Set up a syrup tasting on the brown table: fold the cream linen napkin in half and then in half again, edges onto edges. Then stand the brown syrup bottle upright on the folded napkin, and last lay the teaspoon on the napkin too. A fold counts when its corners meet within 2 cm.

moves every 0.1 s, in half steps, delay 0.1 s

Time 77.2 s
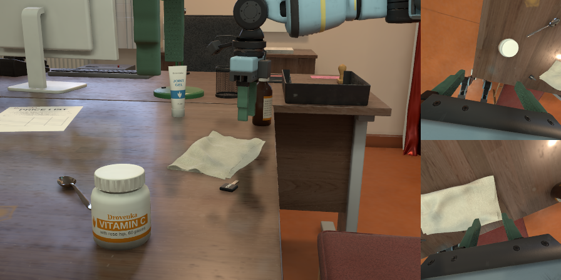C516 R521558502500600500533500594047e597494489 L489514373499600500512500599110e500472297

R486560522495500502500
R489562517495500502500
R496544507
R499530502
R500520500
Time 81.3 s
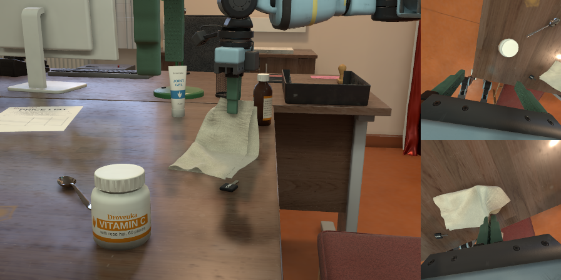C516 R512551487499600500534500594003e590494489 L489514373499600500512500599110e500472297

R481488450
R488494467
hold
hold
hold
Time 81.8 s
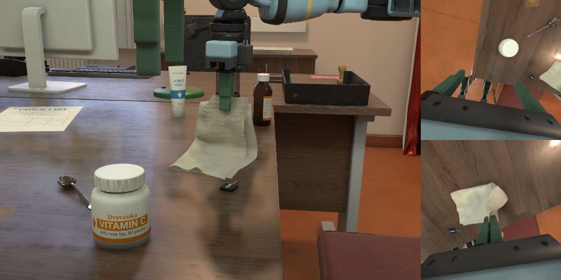C516 R509548477499600500534500594003e585494489 L489514373499600500512500599110e500472297

hold
hold
hold
hold
R494504486514500494500e476492499
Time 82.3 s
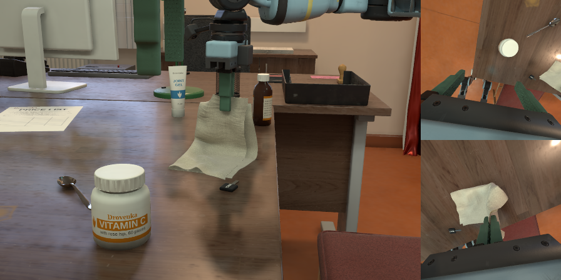C516 R509549477499600500534500594003e585494489 L489514373499600500512500599110e500472297

R487506468531502489500
R485506460536502487500
R485508463535502484500
R485512463534502486500
R486518461536502487500e423498475
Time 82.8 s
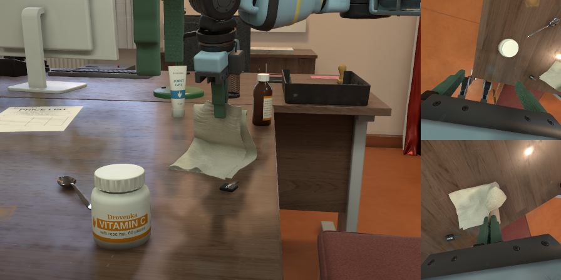C516 R506550470509597524534474591003e572493486 L489514373499600500512500599110e500472297

R486522461536500487500
R484522465536500487500
R485534463534502486500e416502454
R487542464532502487500e419496449
R491542475523500491500e433494452
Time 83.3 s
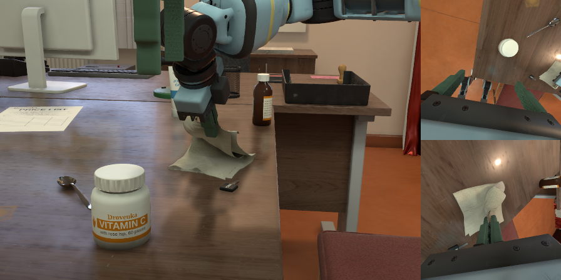C516 R502557459521582554529442576003e549493477 L489514373499600500512500599110e500472297

R493540483514500494500e452496462
R495536488511500497500e466498471
R497536489508500497500e474506477
R498522495
hold
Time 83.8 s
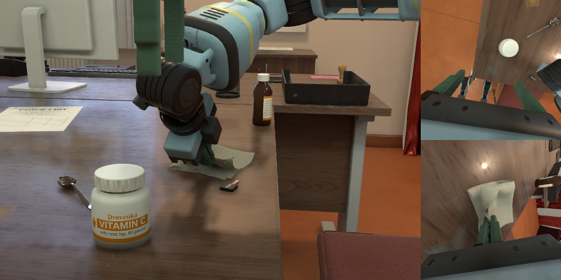C516 R501568455525571566526429566003e536493466 L489514373499600500512500599110e500472297

hold
hold
hold
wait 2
R501500503
R502500505500500500513
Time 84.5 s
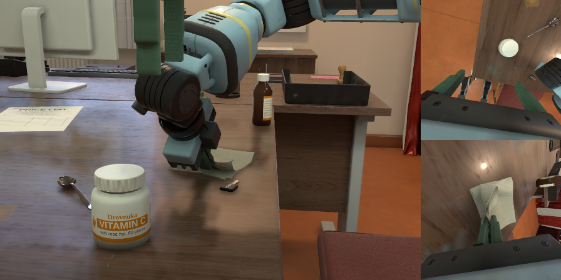C516 R500568454525571566526429566003e536494466 L489514373499600500512500599110e500472297

R503496508
R503492508
R502494505
R500496500
R497492489
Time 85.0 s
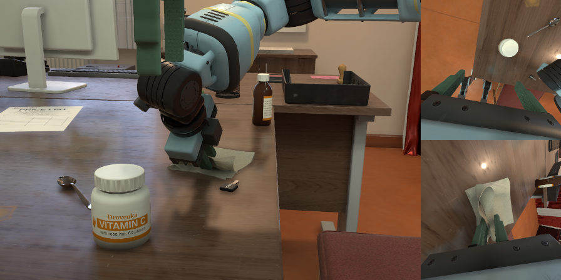C516 R501567456525571566526429566016e537493467 L489514373499600500512500599110e500472297

R493488478
R491486473
R489484474e482482482
R490478477494500503500e490466488
R491470477486500506500e505466503
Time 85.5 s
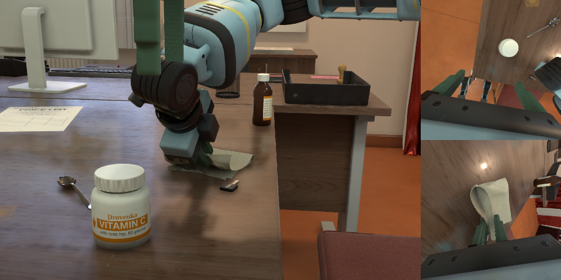C516 R499564451525571566526429566016e534491464 L489514373499600500512500599110e500472297

R497464485476500508500e526472523
R499460493468498510500
R503468504464498513500
R508484515464498513500
R512494524466498514500
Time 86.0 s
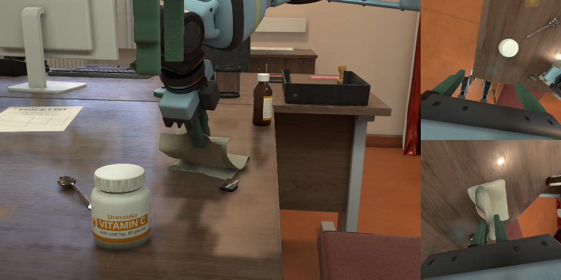C516 R498555448518586547530449581016e543484471 L489514373499600500512500599110e500472297

R514498530466500514500
R515500532464500513500
R516500533464498513500
R516500533463498515500
R516500531468498513500
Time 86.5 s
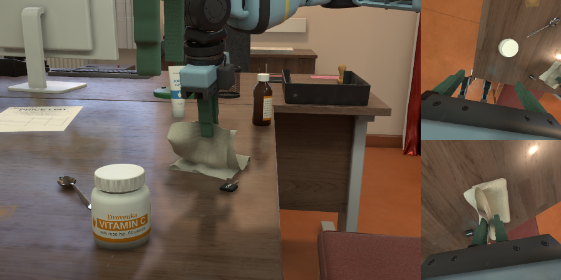C516 R502554455506599516534483593016e565488484 L489514373499600500512500599110e500472297

R509500518480500508500
hold
R500500500500500500500
R500500500
hold
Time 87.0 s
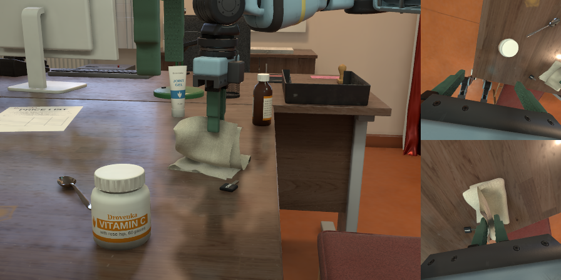C516 R504554460499600500534500594016e576490487 L489514373499600500512500599110e500472297

hold
R499500497500500500492
R499500497500500500492
R499500497500500500495
R500500500503500499500
R503492511514498494500
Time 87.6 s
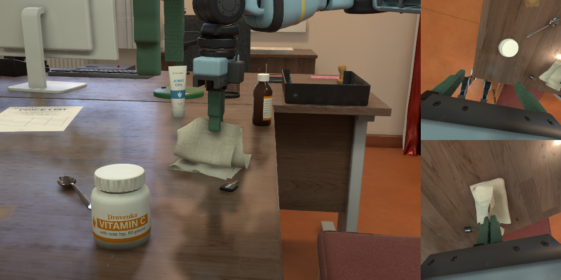C516 R504554459499600500534500594003e576490487 L489514373499600500512500599110e500472297

R507482522525498491500
R505476525531498489500
R507476526533498488500
R505480525533498488500
R506484523533498488500
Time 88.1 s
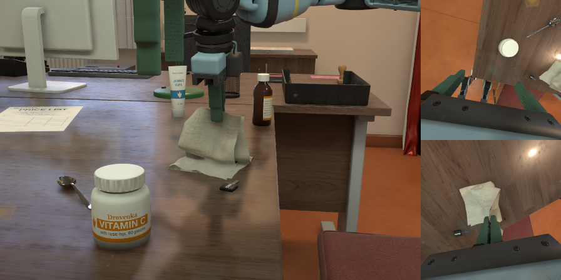C516 R505550464507597522531477592003e570488486 L489514373499600500512500599110e500472297

R505486521532500490500
R505488516532500490500
R503490515533500488500e464488483
R503492515535500489500e462486482
R503492515534502491500
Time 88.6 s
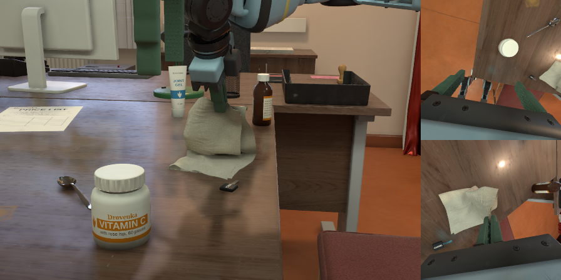C516 R507546470516585551526447580003e562486482 L489514373499600500512500599110e500472297

R505492512531502489500
R503496506520500492500e479494489
R499498502
hold
R500500500
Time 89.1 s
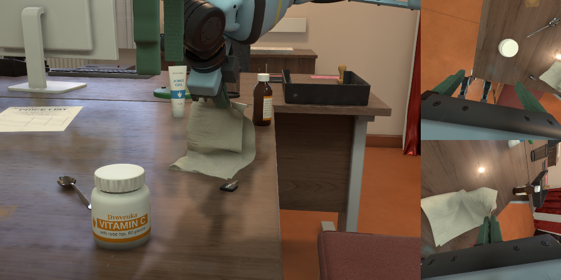C516 R507544472522570568522429567003e555484479 L489514373499600500512500599110e500472297

hold
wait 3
R504498509497500501500
R508496520495500502500
R508494524492500503500
R506496519
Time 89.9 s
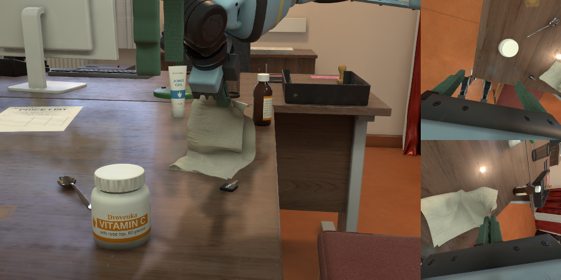C516 R508544474521572566523431568003e558484480 L489514373499600500512500599110e500472297

R497512496505500498500
R488530471513500496500
R483538459517500493500e433504468
R484538458516500495500
R485540459513500498500
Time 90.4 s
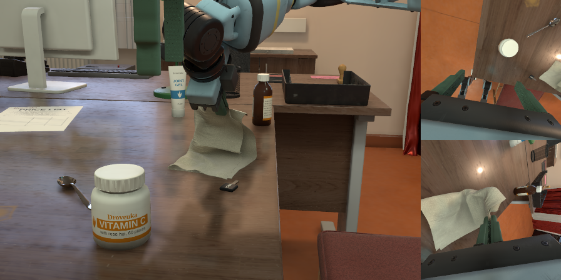C516 R506549471523568570521426564003e552485477 L489514373499600500512500599110e500472297

R487544460
R485544463503500499500
R485544463500500500500
R488542467492500503500
R490540472487500504500
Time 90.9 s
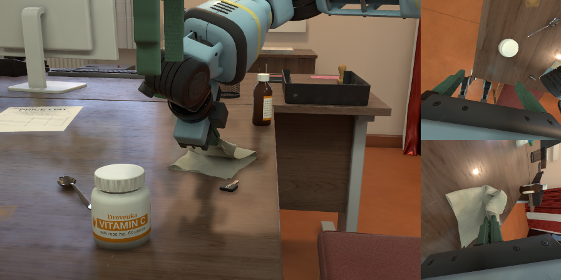C516 R503560461524563574520422559003e539491469 L489514373499600500512500599110e500472297

R491534477487500504500
R493526483489500503500
R496514491
R499504497497500501500e500494500
hold
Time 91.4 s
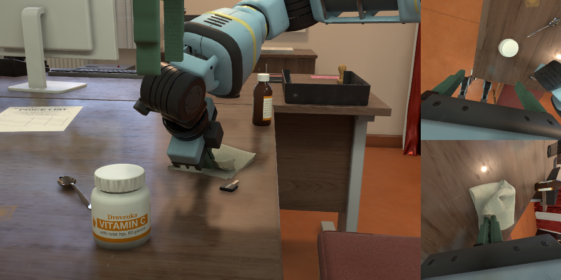C516 R501568455522570568522429566003e537495467 L489514373499600500512500599110e500472297

R500500500
hold
hold
hold
R497498492
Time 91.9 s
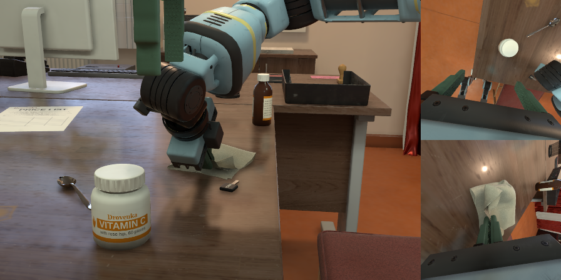C516 R501568455522570567522429567003e537494467 L489514373499600500512500599110e500472297

R494498486
R494502486
R495504488
R497504492
hold
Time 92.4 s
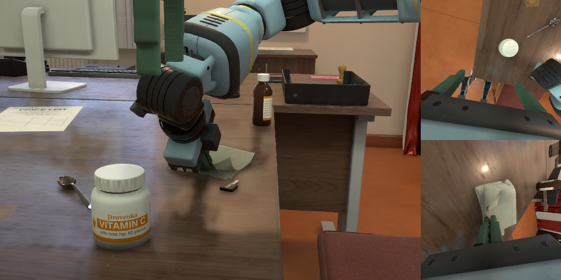C516 R500569452522570567522429567003e535495465 L489514373499600500512500599110e500472297

hold
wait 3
R501500503
R502498505500500500523
R503492511
R504488513
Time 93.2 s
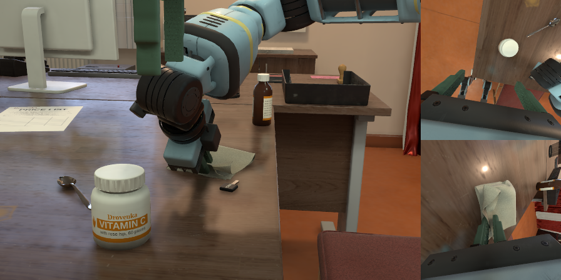C516 R500568453522570568522429566018e535495465 L489514373499600500512500599110e500472297

R504496509
R502496505
R499488497497500501500
R498480495495500502500
R499482497486500506500
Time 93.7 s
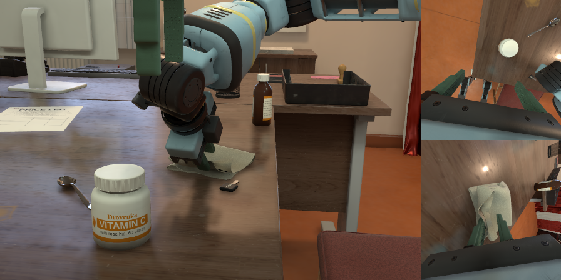C516 R500565454522571567523430568026e537494467 L489514373499600500512500599110e500472297

R500486500476500508500
R502486501470500509500
R502486501470500509500
R502486501472500510500e545488530
R502486501472500510500e546488528
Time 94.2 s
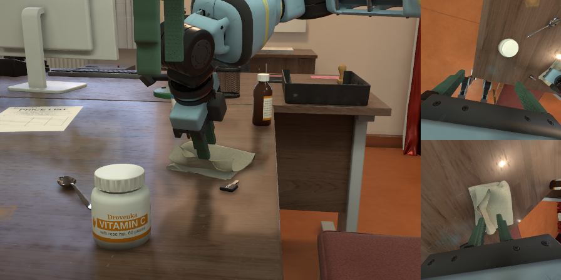C516 R500561454516586548527449582026e546491475 L489514373499600500512500599110e500472297

hold
R500498500495500502500
hold
hold
hold
R519508516487500504492
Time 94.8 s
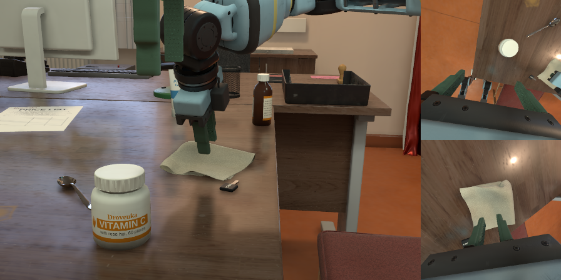C516 R500560454512591539529459587026e553489478 L489514373499600500512500599110e500472297

R537514533472502510484
R545516539467502512500
R544516537467502512491
R541516535465502511500
R539516534467502512500
